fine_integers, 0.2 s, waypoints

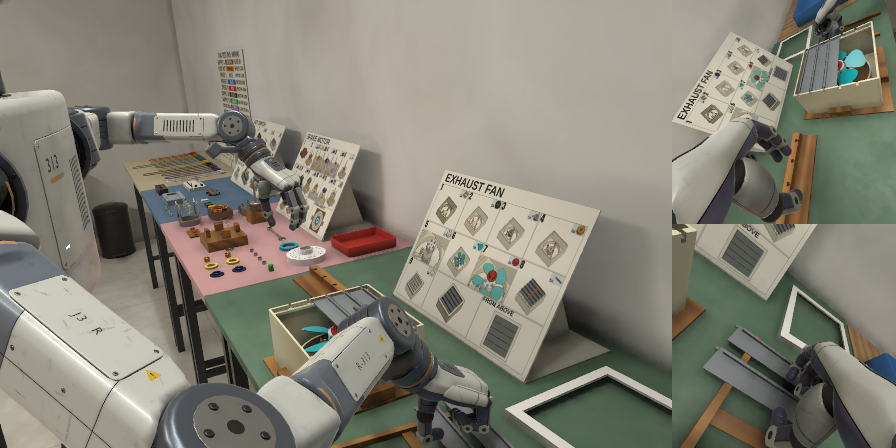R 591 -120 823, 4 1 -100, 99 14 4, 21, tips 17 22 106, 17 72 107, 6 44 74, -10 40 66, -22 39 60. L 420 420 1000, 0 0 -100, -77 64 0, 42, tips 15 -19 124, 23 -76 125, 6 -75 125, -10 -40 66, -21 -39 59. Base. Camera 353 -762 1346, 14 95 -29, 98 -17 -8
59088,-12024,82326,20446,23555,447,2059,1666,2205,10625,1679,7158,10745,617,4369,7411,-979,4049,6582,-2153,3907,5962,41951,42035,100031,-13281,28442,-12,4190,1488,-1856,12397,2336,-7561,12528,614,-7531,12528,-980,-3981,6566,-2143,-3935,5945,0,0,0

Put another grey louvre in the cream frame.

59191,-11927,80949,20448,23557,475,2031,1673,2196,10655,1677,7145,10807,619,4382,7372,-986,4049,6517,-2103,3914,5921,41956,42038,100038,-13281,28442,-16,4201,1513,-1859,12400,2352,-7632,12517,622,-7514,12509,-983,-3972,6564,-2121,-3939,5952,-1,7,0
